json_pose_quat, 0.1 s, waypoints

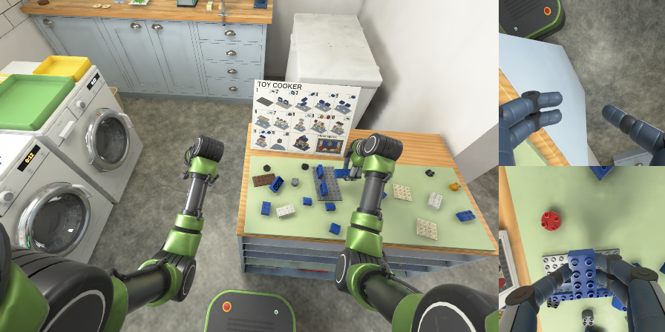R 603 -319 100, -3 1 -100, -100 -10 2, 21, tips 0 -18 146, 12 20 147, -12 19 147. L 543 229 74, 0 -1 -100, 49 87 -1, 44, tips 0 31 129, 12 -30 130, -12 -30 131. Base. Camera 105 12 826, 56 5 -83, 9 -100 0
{"right": {"position": [0.603, -0.319, 0.100], "rotation": [0.006, 0.740, -0.673, -0.011], "gripper": 0.021, "thumb": [0.000, -0.018, 0.146], "index": [0.012, 0.020, 0.147], "middle": [-0.012, 0.019, 0.147]}, "left": {"position": [0.543, 0.229, 0.074], "rotation": [0.001, 0.253, 0.968, -0.004], "gripper": 0.044, "thumb": [0.000, 0.031, 0.129], "index": [0.012, -0.030, 0.130], "middle": [-0.012, -0.030, 0.131]}, "base": [0.000, 0.000, 0.000]}

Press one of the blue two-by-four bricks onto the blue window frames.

{"right": {"position": [0.603, -0.321, 0.100], "rotation": [0.005, 0.740, -0.673, -0.013], "gripper": 0.006, "thumb": [0.000, -0.010, 0.142], "index": [0.012, 0.013, 0.144], "middle": [-0.012, 0.013, 0.145]}, "left": {"position": [0.543, 0.228, 0.075], "rotation": [0.001, 0.257, 0.966, -0.002], "thumb": [0.000, 0.030, 0.129], "middle": [-0.012, -0.030, 0.130]}, "base": [0.000, 0.027, 0.000]}
